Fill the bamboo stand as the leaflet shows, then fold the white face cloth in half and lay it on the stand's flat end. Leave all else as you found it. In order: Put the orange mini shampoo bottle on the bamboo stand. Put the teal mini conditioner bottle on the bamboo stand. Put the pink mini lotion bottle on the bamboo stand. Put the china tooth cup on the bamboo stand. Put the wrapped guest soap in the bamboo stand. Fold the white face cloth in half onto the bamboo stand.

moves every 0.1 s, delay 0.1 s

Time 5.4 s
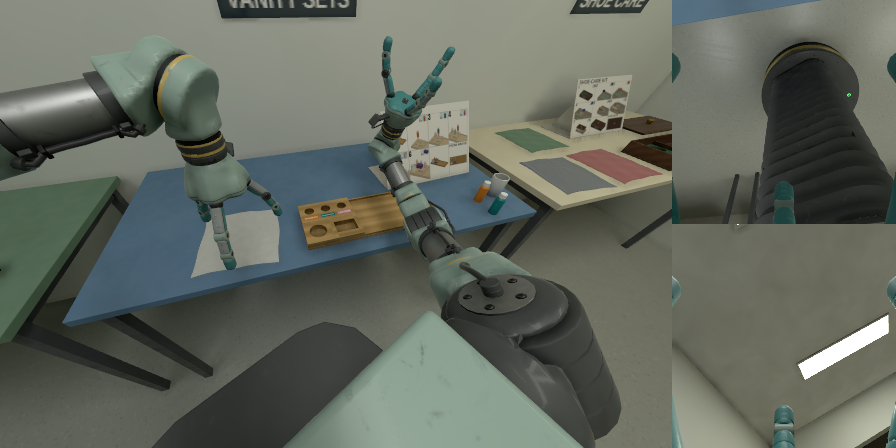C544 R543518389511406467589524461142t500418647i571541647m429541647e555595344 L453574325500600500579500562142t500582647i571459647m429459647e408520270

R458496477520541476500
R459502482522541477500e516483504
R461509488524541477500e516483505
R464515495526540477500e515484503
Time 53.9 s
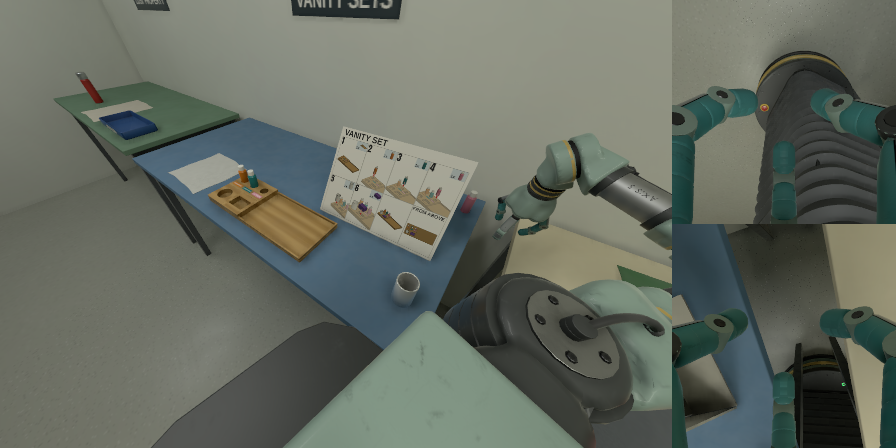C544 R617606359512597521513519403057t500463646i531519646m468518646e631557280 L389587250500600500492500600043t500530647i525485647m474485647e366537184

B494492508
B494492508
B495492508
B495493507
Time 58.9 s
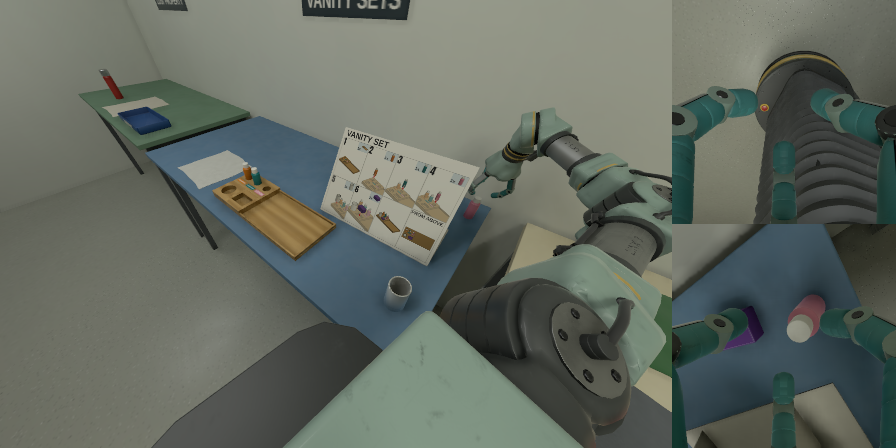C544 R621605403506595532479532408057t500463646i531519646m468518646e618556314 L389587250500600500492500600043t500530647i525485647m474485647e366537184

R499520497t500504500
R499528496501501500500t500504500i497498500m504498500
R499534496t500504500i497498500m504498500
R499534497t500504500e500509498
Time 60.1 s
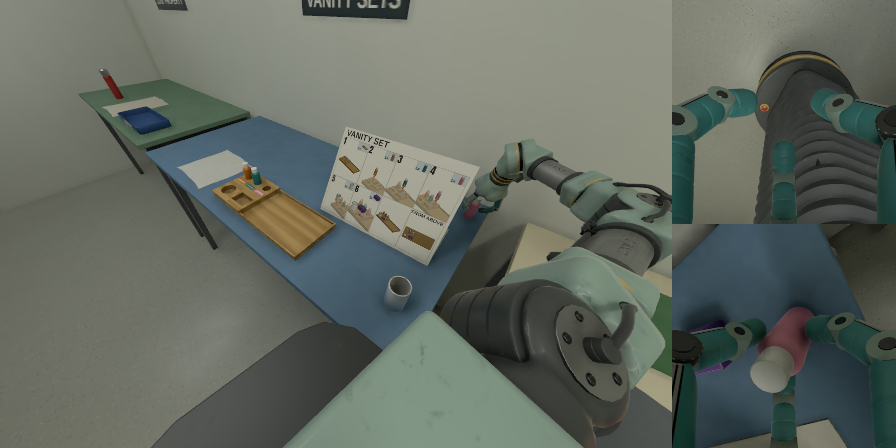C544 R621623402506594533478533408032t500478646i522513646m479512646e619559313 L389587250500600500492500600043t500530647i525485647m474485647e366537184

Rt500499500m499500500
Rt500504498i495497498m506497497
Rt500513494i485492493m516491492
Rt500516493i482490491m520489490
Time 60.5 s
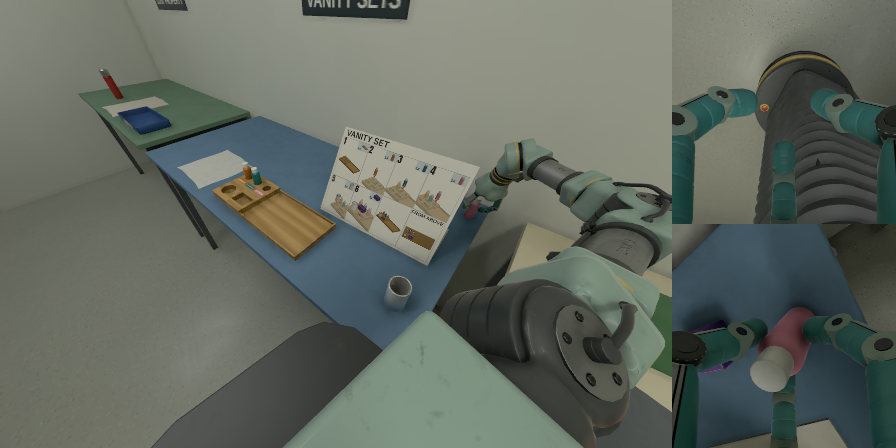C544 R621623402506594533478533408030t500478647i520512646m479512646e619559313 L389587250500600500492500600043t500530647i525485647m474485647e366537184

R500494498i483490491
R500488498m518489491
R500477496
R500463490i483491491
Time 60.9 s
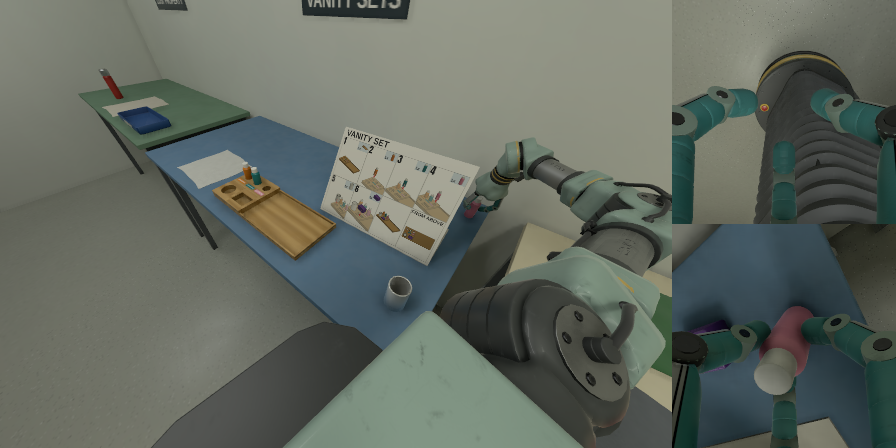C544 R621621402506594533478533408026t500481646i520511646m481511646e619559313 L389587250500600500492500600043t500530647i525485647m474485647e366537184

R500456478
R501458461e516504467
R502466446t500515493i480489489m520487489e520507453
R502475436t500517491i478488487m522486486e520510447
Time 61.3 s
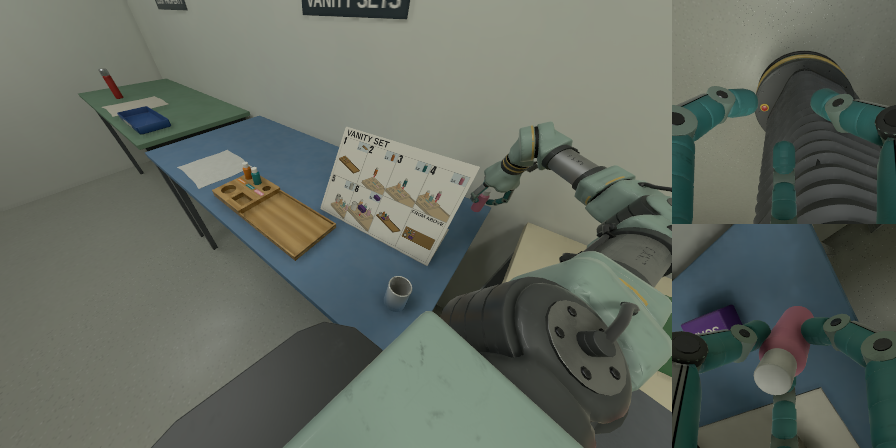C544 R621609396506594533478533408026t500481646i520511646m481511646e622559307 L389587250500600500492500600043t500530647i525485647m474485647e366537184

R502482433t500519490i475487485m525485484
R501486435
R501489445
R501492459
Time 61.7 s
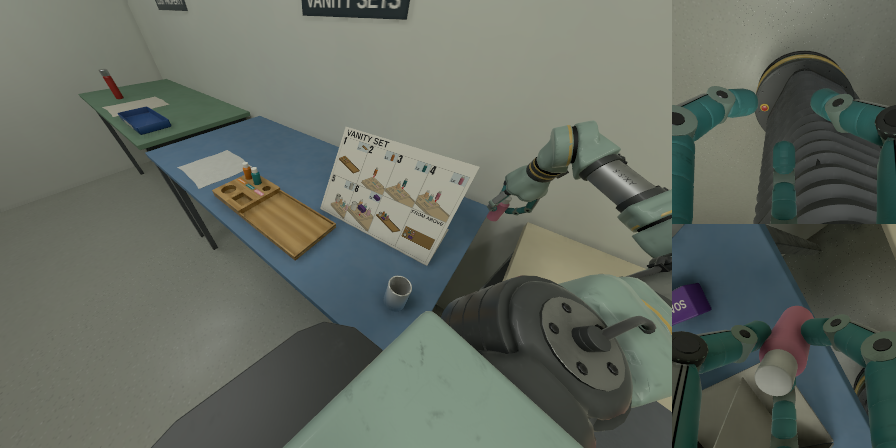C544 R622603376506594533478534408026t500481645i519511645m481511646e629561288 L389587250500600500492500600043t500530647i525485647m474485647e366537184

R500495474
Rt500513494i482490491m518488490
Ri483491491m517489490
Rt500512494
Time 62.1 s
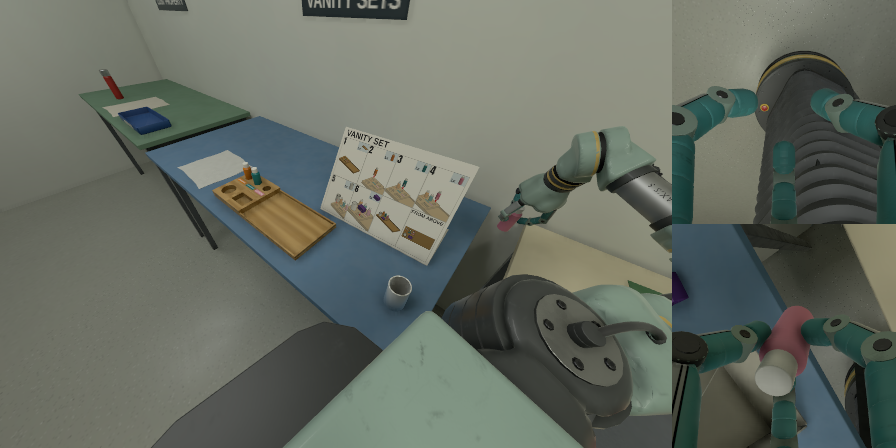C544 R622601365506594533478533408026t500481645i519511646m481511646e631561279 L389587250500600500492500600043t500530647i525485647m474485647e366537185

hold
hold
B501501499
B503504496
B506509490
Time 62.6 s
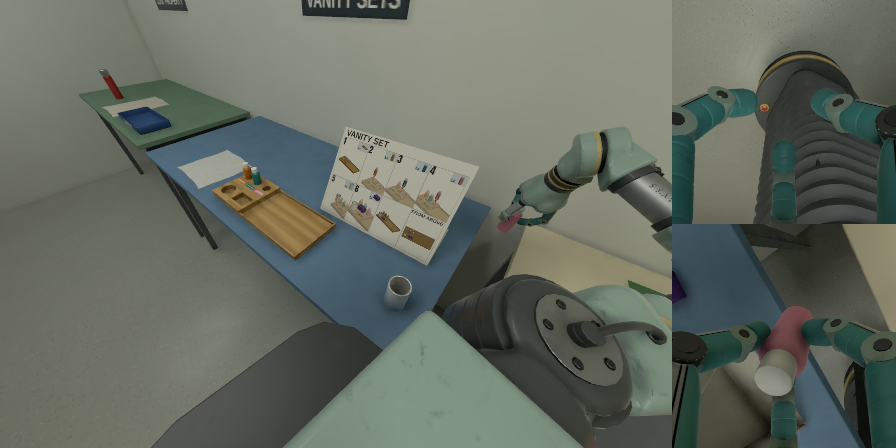C544 R622601365506594533478533408026t500481645i519511646m481511646e631561278 L389587250500600500492500600043t500530647i525485647m474485647e366537185

B510514485
B514519480
B518523475
B521528470
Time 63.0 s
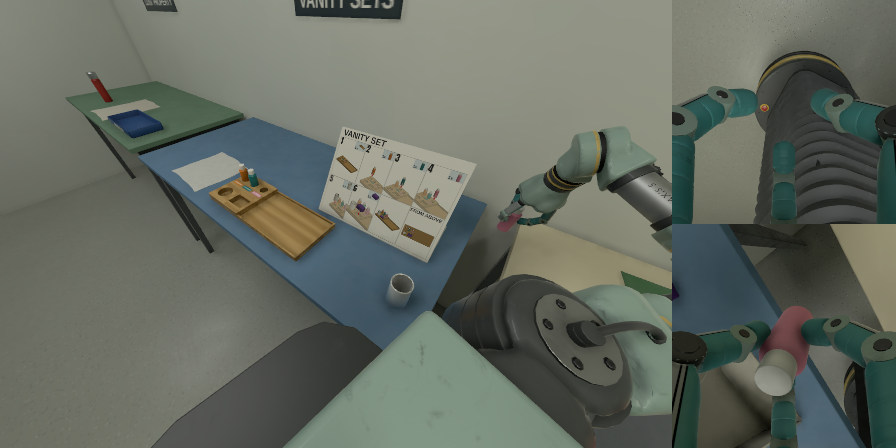C544 R621601365506594533478533408026t500481645i519511646m481511646e630561279 L388587250499600500492500600043t500530647i525485647m474485647e365537184

B524532466
B528536461
B531539457
B533542453
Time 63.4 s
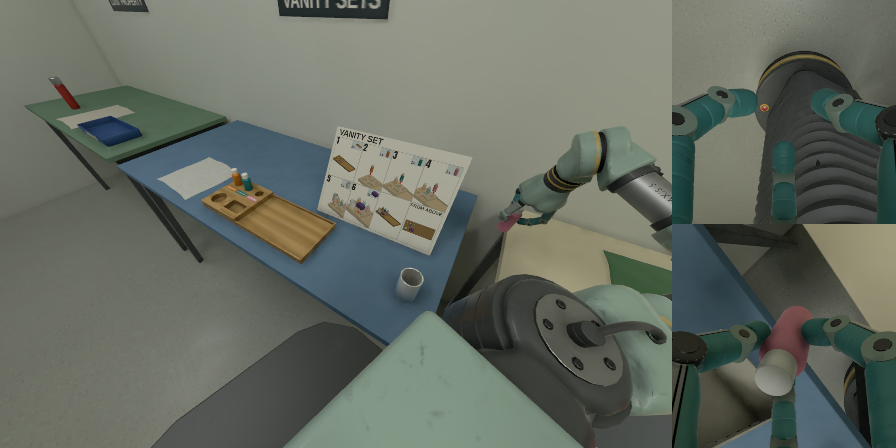C544 R621601365506594533478533408026t500481645i519511646m481511646e630561279 L389587250500600500492500600043t500530647i525485647m474485647e366537185

B536545450
B539549447
B541551444
B543553441
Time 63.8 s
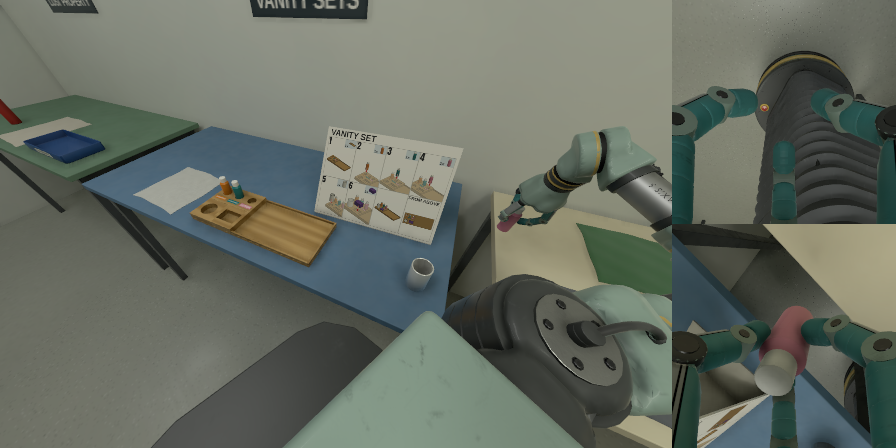C544 R622601365506594533478533408026t500481645i519511646m481511646e630561279 L389587250499600500492500600043t500530647i525485647m474485647e366537185

B544555439
B545557438
B547557437
B548558435
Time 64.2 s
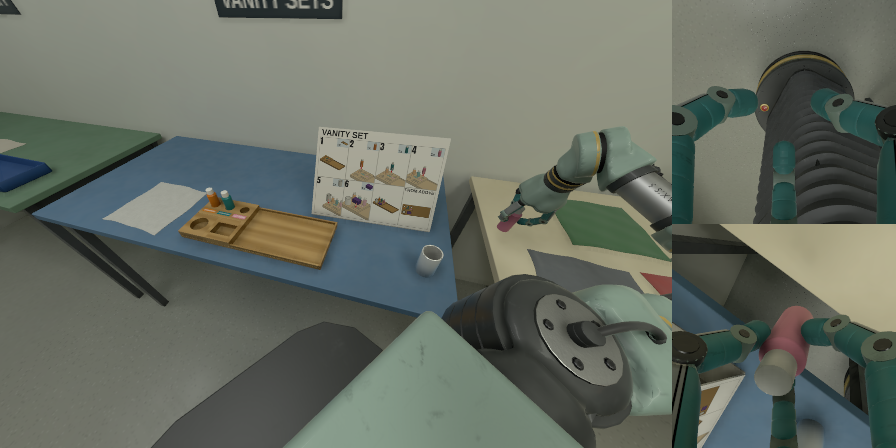C544 R622601365506594533478533408026t500481645i519511646m481511646e631561279 L389587250500600500492500600043t500530647i525485647m474485647e366537185

B548559435
B547559435
B547558435
B547557436
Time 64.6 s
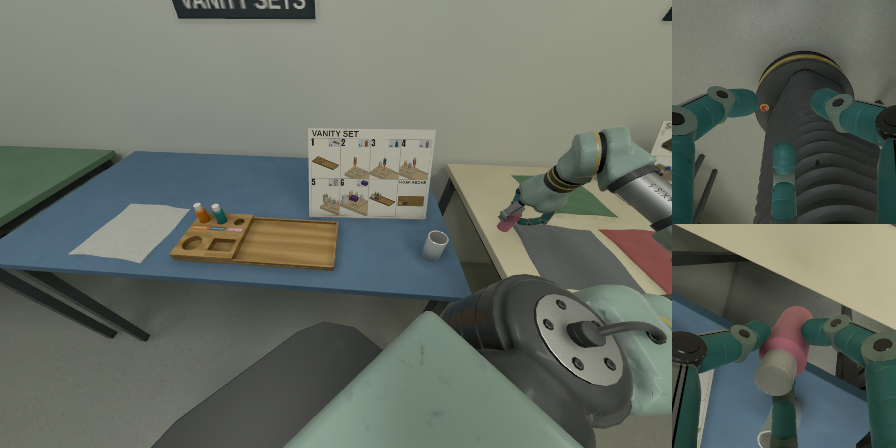C544 R622601365506594533478533408026t500481645i519511646m481511646e631561279 L389587250500600500492500600043t500530647i525485647m474485647e366537185

B546556438
B544555439
B543553441
B541551443
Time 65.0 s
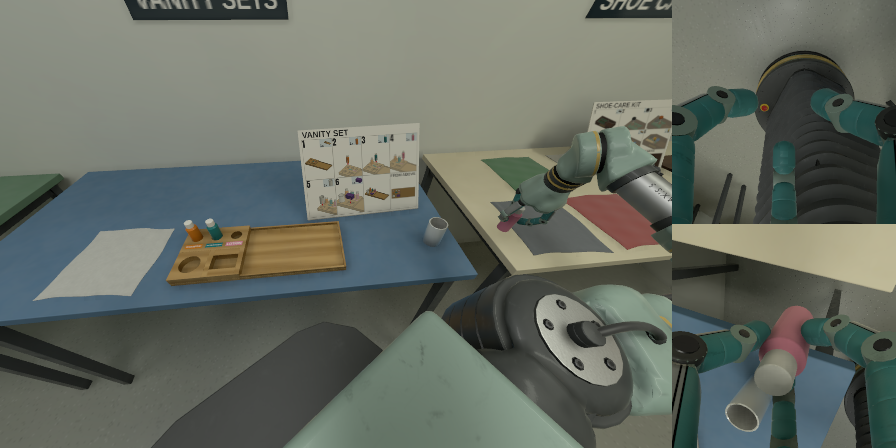C544 R622601365506594533478533408026t500481645i519511646m481511646e631561279 L389587250500600500492500600043t500530647i525485647m474485647e367537185

B539549446
B536546450
B534543454
B531539457
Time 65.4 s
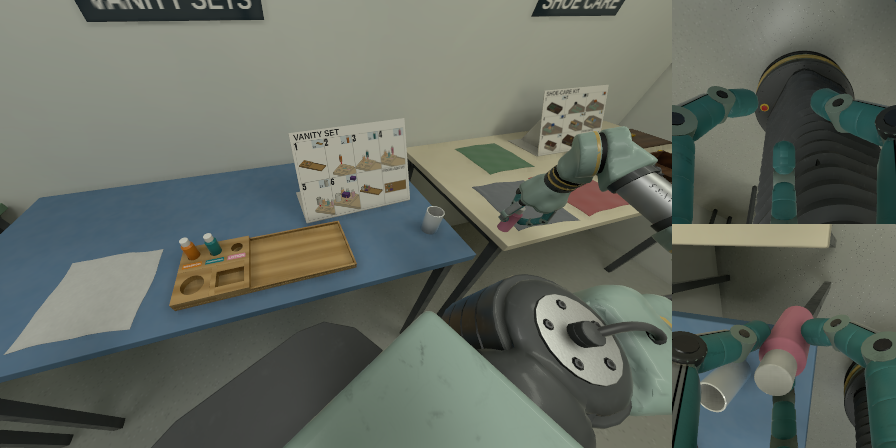C544 R622601365506594533478533408026t500481645i519511646m481511646e631561279 L389587250500600500492500600043t500530647i525485647m474485647e367537185

Rt500512495m519490490 B528535461
B524532465
B521528470
B518523475
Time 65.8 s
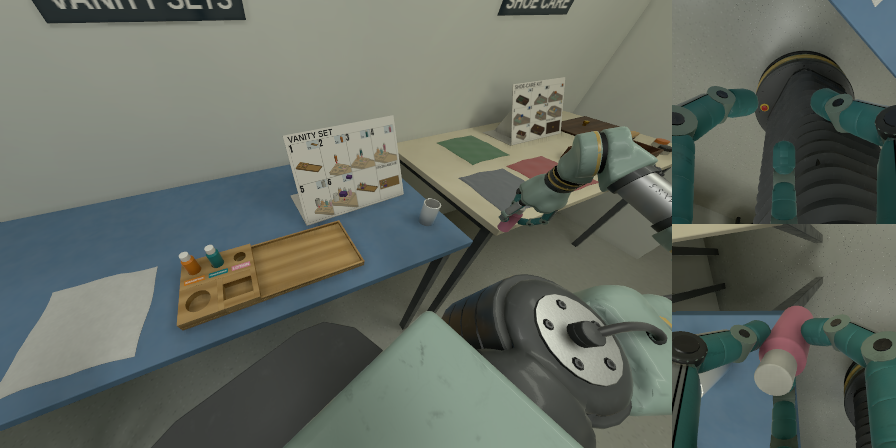C544 R622601365506594533478533408026t500481646i519511646m481511646e632561278 L389587250500600500492500600043t500530647i525485647m474485647e367537184

B514519480
B510514484
B507509489
B504505495
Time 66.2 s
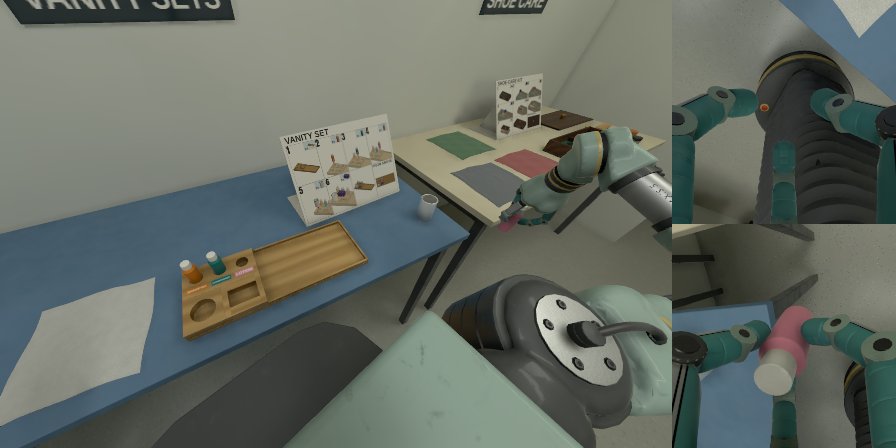C544 R622600365506594533478533408026t500480646i519511646m481511646e632561278 L389587250500600500492500600043t500530647i525485647m474485647e367537184

hold
hold
R494499500500499500500
R484499500500497500500
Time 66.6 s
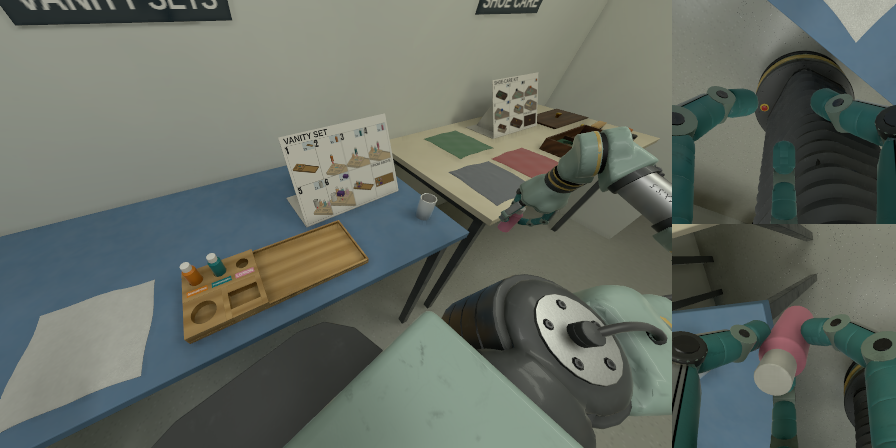C544 R622601365506594533478533408026t500480646i519511646m481511646e631561278 L389587250500600500492500600043t500530647i525485647m474485647e366537184

R467499502500493500500
R453499502500489500500
R440499503500487500500e497501519
R434499504500485500500e495502526
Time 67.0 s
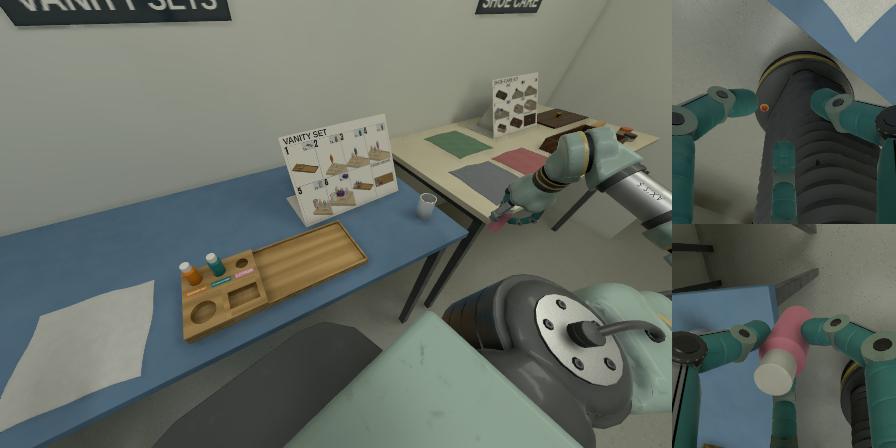C544 R613601366504594533484533407026t500480646i519511646m481511646e630561281 L389587250500600500492500600043t500530647i525485647m474485647e366537185

R430500504500484500500e493501532
R429500504500484500500e492498535
R428500504500484501500i482491491m518489490e489495540
R428499504500484501500t500513494i481491489m519488489e486493544
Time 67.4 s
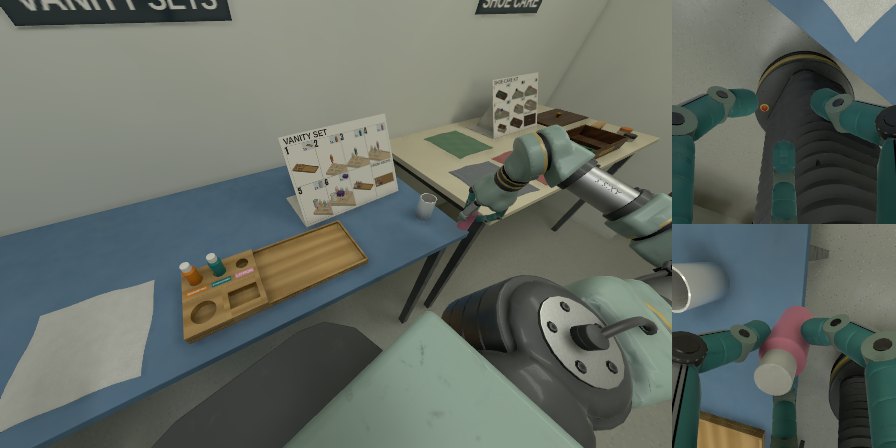C544 R590602367499594533501533406026t500480646i519511646m481511646e628561290 L389587250500600500492500600043t500530647i525485647m474485647e366537184

R429499504500484501500e483490547
R429499504500484500500t500512495i482491491m518489490e480490549
R429500503500484500500i483491491m519490490
R428499502500483500500
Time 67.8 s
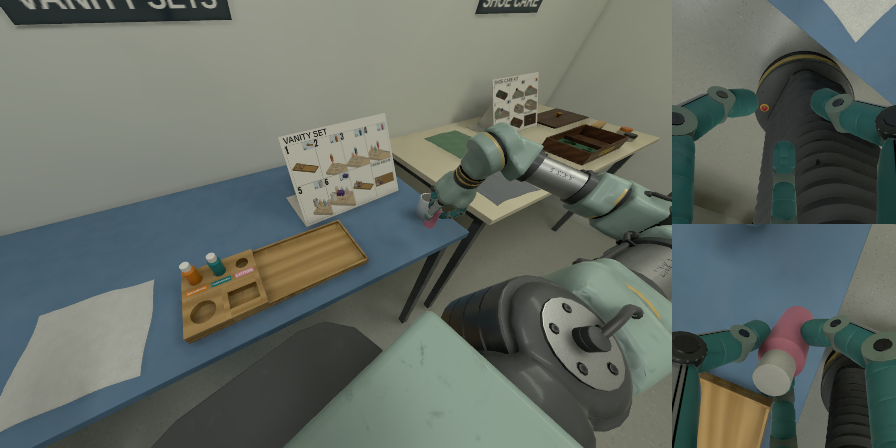C544 R566602369492594532518533407026t500480646i519511645m481510646e623558305 L389587250500600500492500600043t500530647i525485647m474485647e366537184

R428500500500483501500t499515493i481490489m521489488
R429500498500484501500t499517492i478489487m524487486
R429500496500484501500t499519491i476487485m526486484
R429500494500484501500
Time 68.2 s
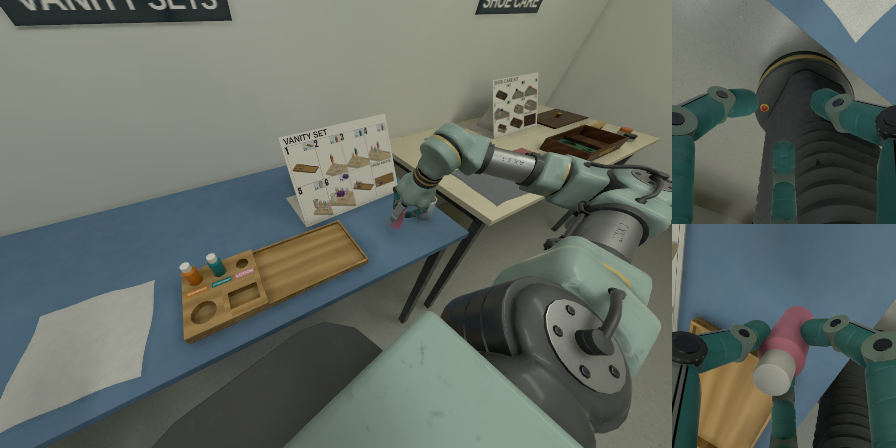C544 R542603369487594530535533412026t500480646i519511645m481511646e614552322 L389587250500600500492500600043t500530647i525485647m474485647e367537184

R429500491500484500500
R429500489500484500500t499518491
R429499487500484500500
R430500486500484501500e443483537
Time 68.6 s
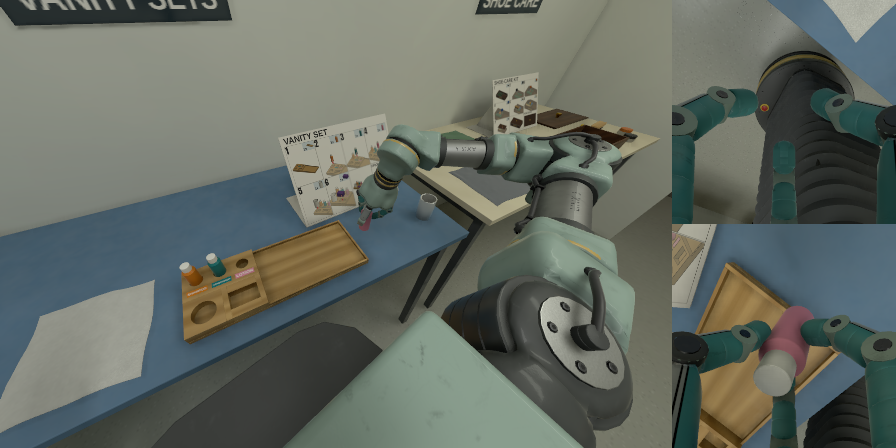C544 R518603367482595527551532420026t500481646i519511645m481511646e598546338 L389587250500600500492500600043t500530647i525485647m474485647e367537184

R431500483500484501500e441486533
R431500482500484501500t499516492i478488487m523487486e437489530
R431499480500483501500t499514494i480489489m522488488e436491526
R431499479500484501500t499512495i483491491m519489490
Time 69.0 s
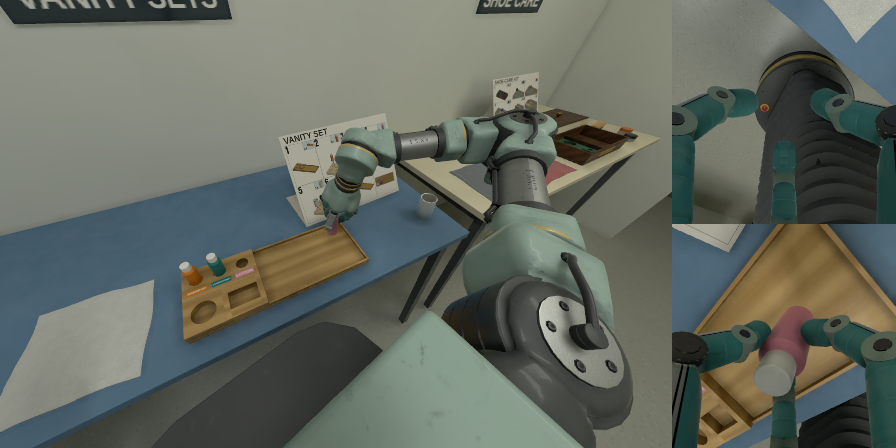C544 R495603362477595523565532431026t500481646i519511645m481511646e578541349 L389587250500600500492500600043t500530647i525485647m474485647e367537184

R432500479500484500500t499512495
R432500479500484500500
R432500479500484500500t499512494m519490490
R431500479500484501500t499512494
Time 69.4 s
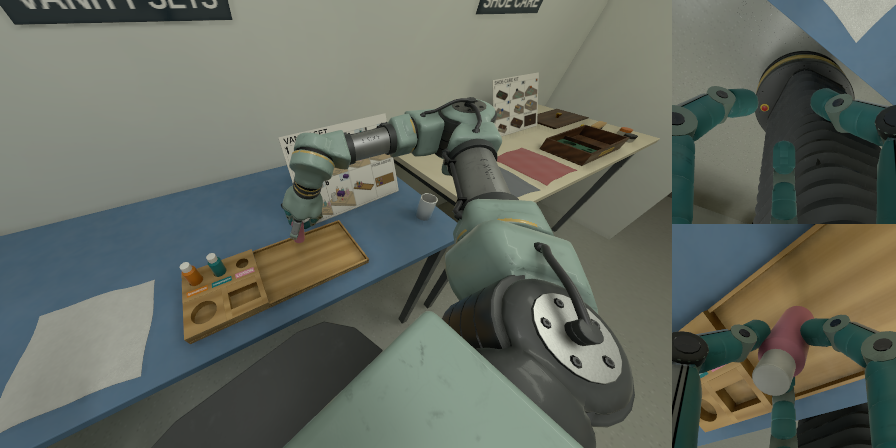C544 R471604355473595518577532444026t500480646i519511645m481511646e556539356 L389587250500600500492500600043t500530647i525485647m474485647e367537184

R431500479500484501500t499513494
R433501479500484501500
R439507481500484501500
R449515483500484501500
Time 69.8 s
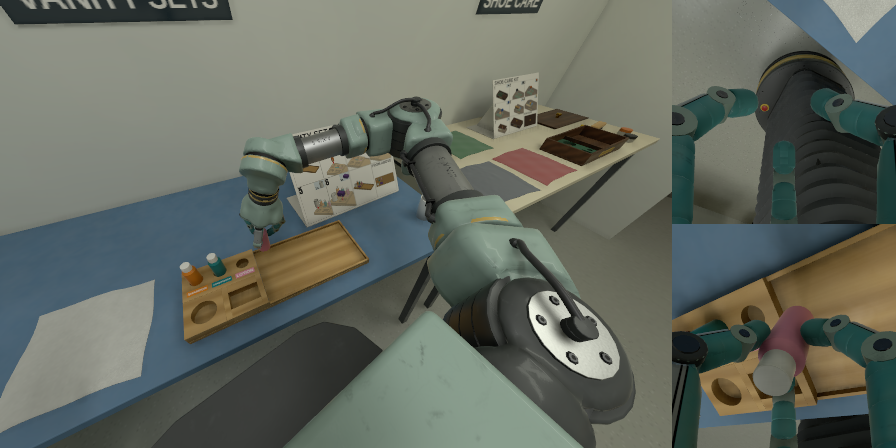C544 R448604348470595512586532460026t500480646i519511645m481511646e534539356 L390587250500600500492500600043t500530647i525485647m474485647e367537184

R467519489500487501500t499513494i482491490m520489489
R484519494500491501500t499515493i479489489m523488487
R496513499t499518492i477488487m525486485
Rt499512495i483491492m519490490
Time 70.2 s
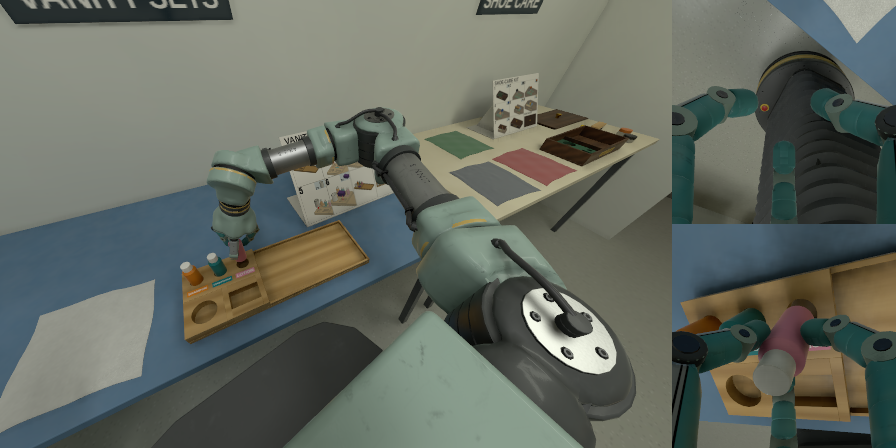C544 R434610343469595507591532473026t500481646i519511645m481511646e521543355 L390587250500600500492500600043t500530647i525485647m474485647e368537184

Rt499512495
Rt499512495i483491491
Rt499512495
hold
hold
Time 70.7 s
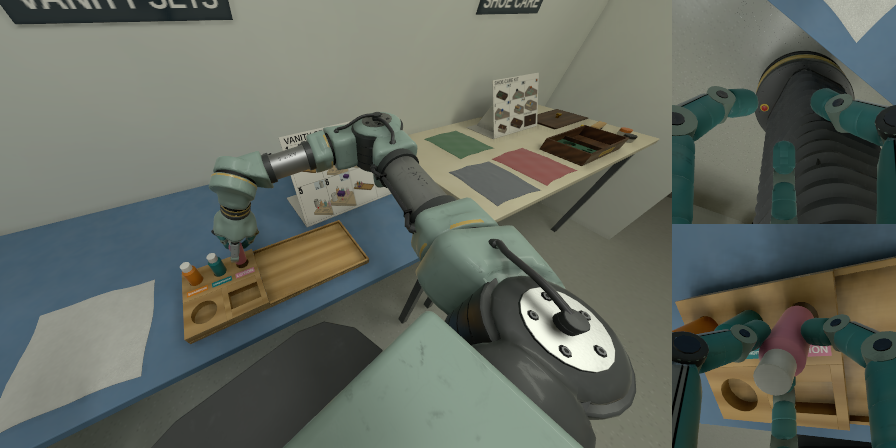C544 R434612343468595507591533475026t500481646i519511645m481511646e521545355 L390587250500600500492500600043t500530647i525485647m474485647e367537184

hold
R503498500
hold
hold
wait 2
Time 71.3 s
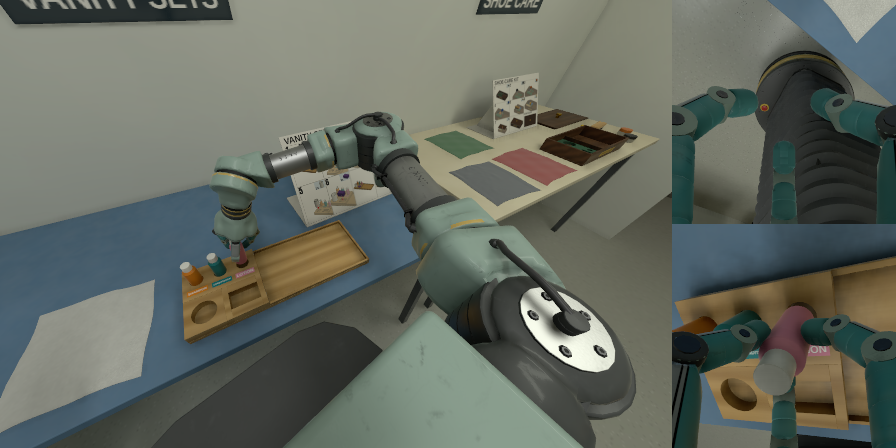C544 R434612343468595507591533475026t500481646i519511645m481511646e521545355 L390587250500600500492500600043t500530647i525485647m474485647e367537184

R501500500500500499500
R500502500499500497500
R499504500498500496500
R498505500498500496500
R499506499499500496500
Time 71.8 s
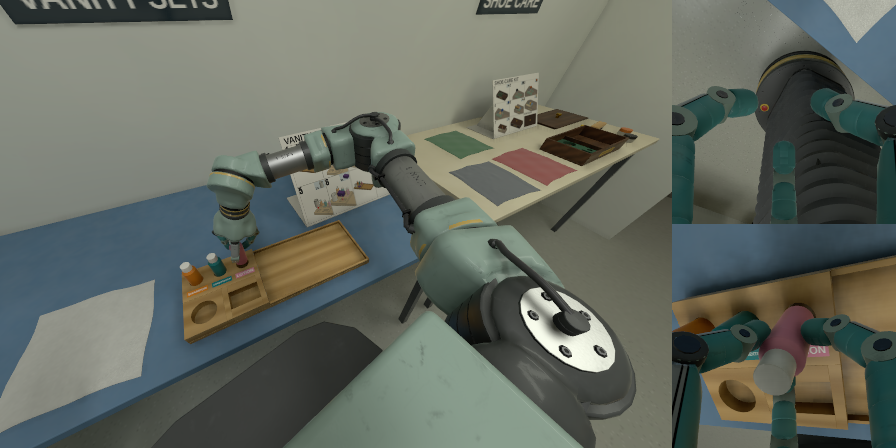C544 R434613343471596506592529474026t500481646i519511645m481511646e520545355 L390587250500600500492500600043t500530647i525485647m474485647e367537184

R499506499499500497500
R500506499499500497500
R500506500
R501506499
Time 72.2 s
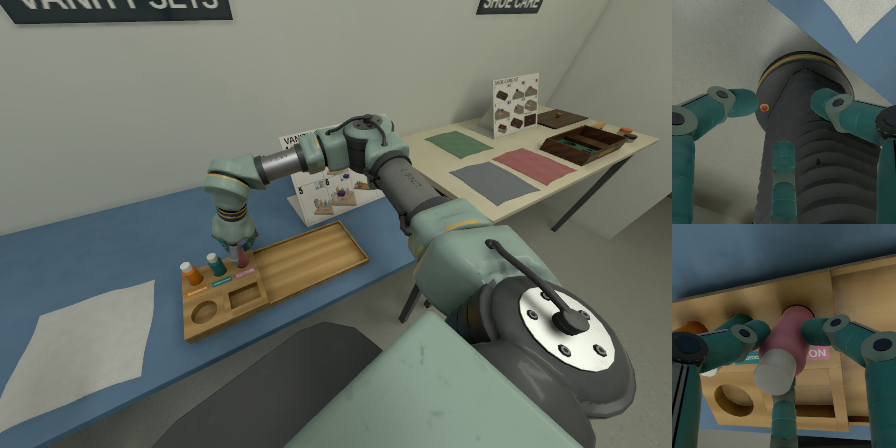C544 R434616343475597504593525474026t500481646i519511645m481511646e517545354 L390587250500600500492500600043t500530647i525485647m474485647e367537184

R501506500
R501506500
R501506500
R502506500
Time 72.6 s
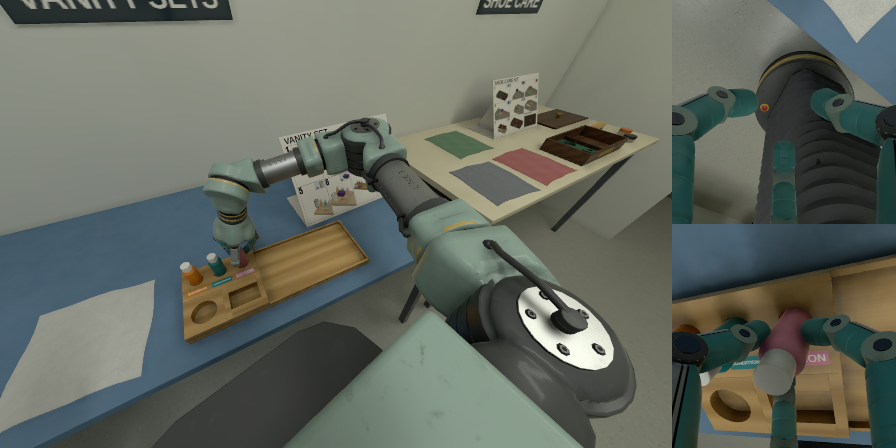C544 R433618343476597504593525474026t500481646i519511645m481511646e516547354 L390587250500600500492500600043t500530647i525485647m474485647e367537184

R502506500
R502506500
hold
Rt499513494i481491490m520488489
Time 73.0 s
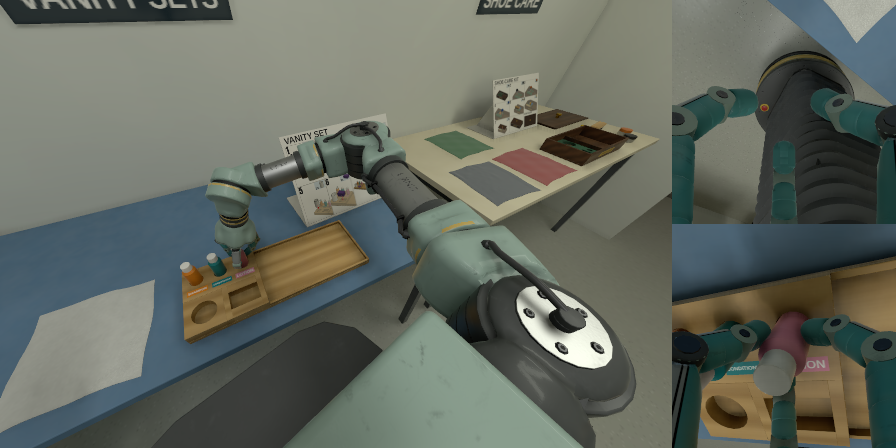C544 R433620343475597504593525474026t500481646i519511645m481511646e516548354 L390587250500600500492500600043t500530647i525485647m474485647e367537184

Rt499516493i479490489m522487487
Rt499518491i477488487m525486485
Rt499519491i476487486m526485484
Rt499518491
Rt499511495i485492493m517491492
R501500499t500502499i497499499m503498499
R501499499t500499500i501501500m499501500
Rt500498500i502501500m498501500
Rt500497500i503502500m497502500
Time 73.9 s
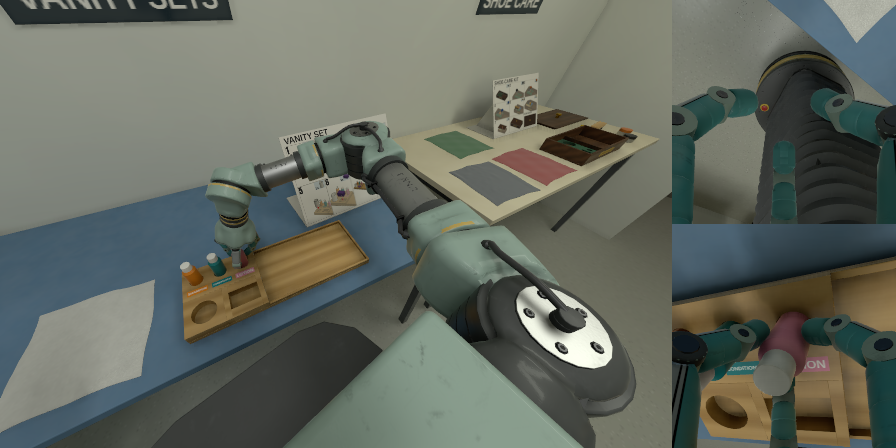C544 R433620343475597504593525474029t500479646i520512646m479512646e516548354 L390587250500600500492500600043t500530647i525485647m474485647e367537184

Rt500492500i505503500m495503500
Rt500485500i513507500m488507500
Ri510506501m491505500
Ri507504501
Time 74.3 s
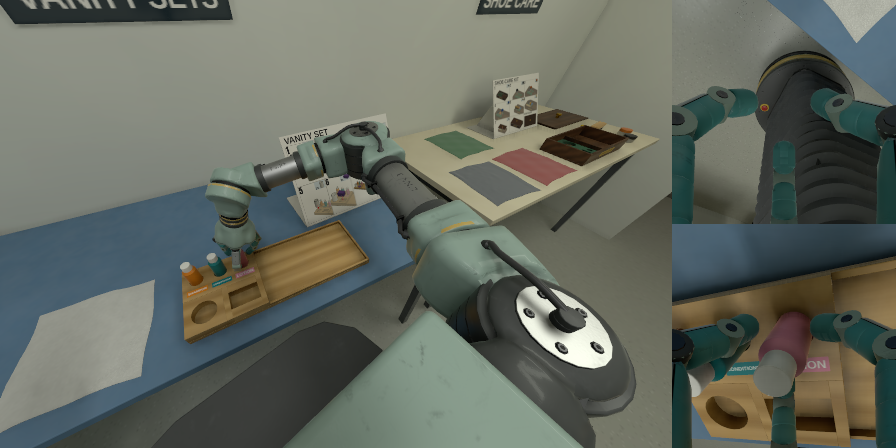C544 R433621343475597504593525474048t500468646i528516646m472516646e516549354 L390587250500600500492500600043t500530647i525485647m474485647e367537184

R502498500
R502493500t500491500i507504500m492505500
R502485500t500488500i510506500m489506500
R502470500501500499500
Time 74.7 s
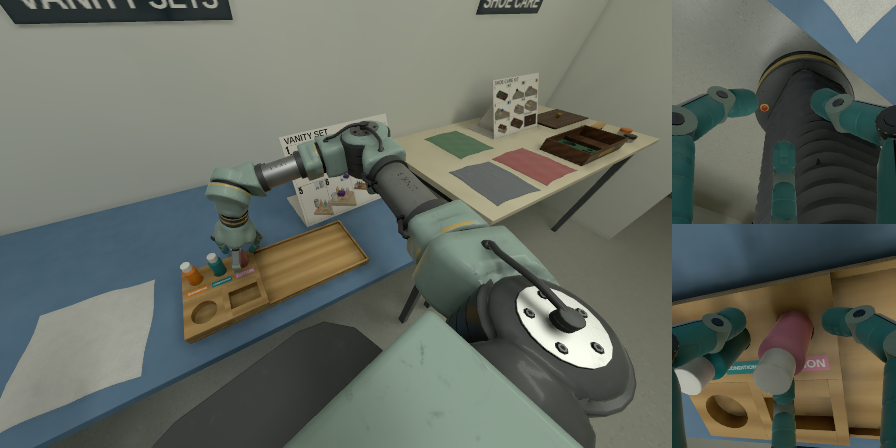C544 R433620343475597504593525474064t500460646i534520647m466520646e516548354 L390587249500600500492500600043t500530647i525485647m474485647e367537184

R504456501501500498500e498467497
R518455506501500497500e512466500
R537465513500501497500
R555480521500501496500
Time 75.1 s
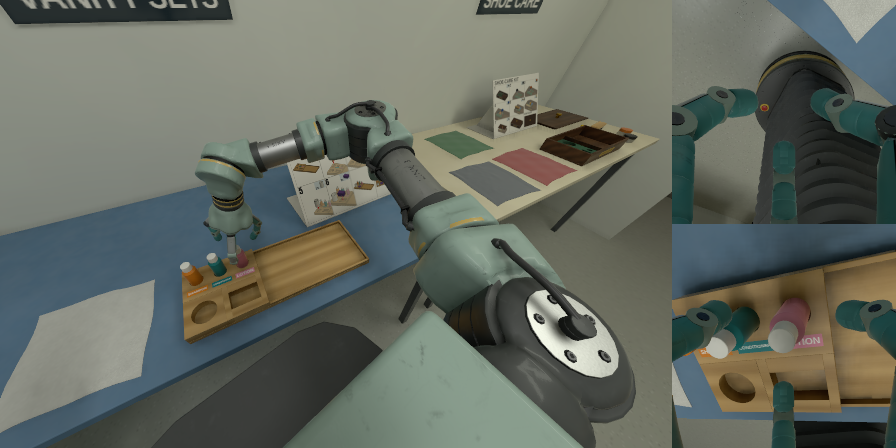C544 R436607344478597505594523474080t500452646i542524647m458524646e517539354 L390587250500600500492500600043t500530647i525485647m474485647e368537184

R564491525500501496500
R568497527
R568500526501501497500
R568501526501501496500
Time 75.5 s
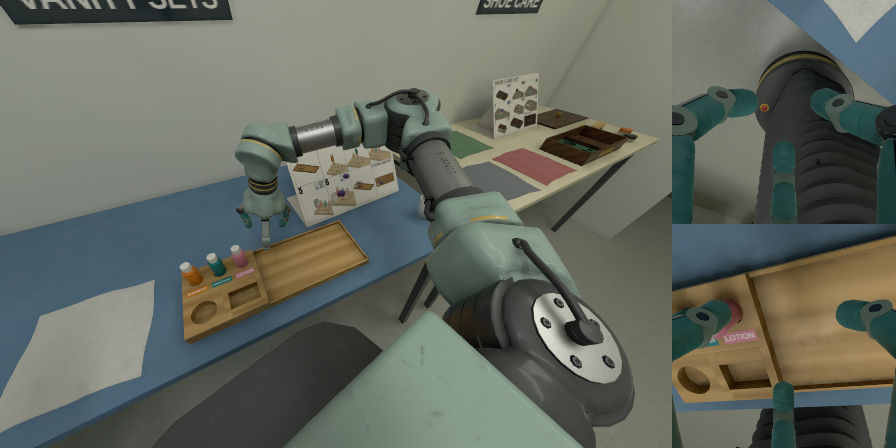C544 R457604353481598506594520473081t500452646i542524647m458524646e534535356 L390587250500600500492500600043t500530647i525485647m474485647e367537184

R567501525501501496500
R567500526500501496500
R567500526500501496500
R568500526
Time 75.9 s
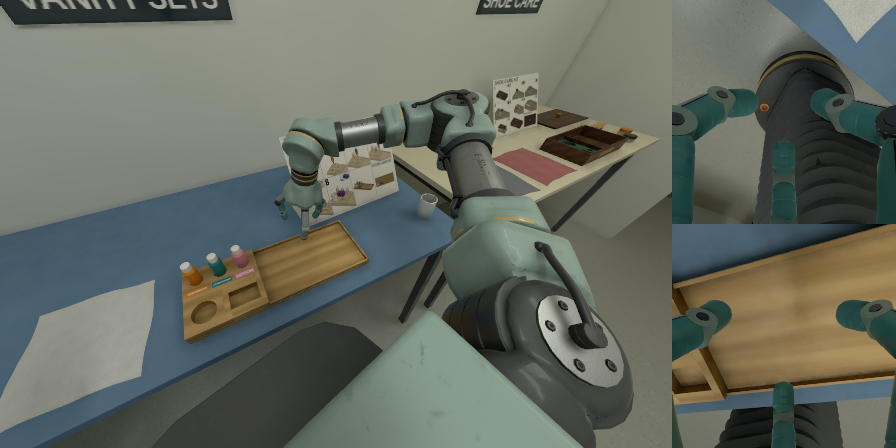C544 R479605362485599507595516472081t500452646i542524647m458524646e555536355 L390587250500600500492500600043t500530647i525485647m474485647e367537184

R567500526501500497500
R567501526501500496500
R567501526501501496500
R567500526501501496500
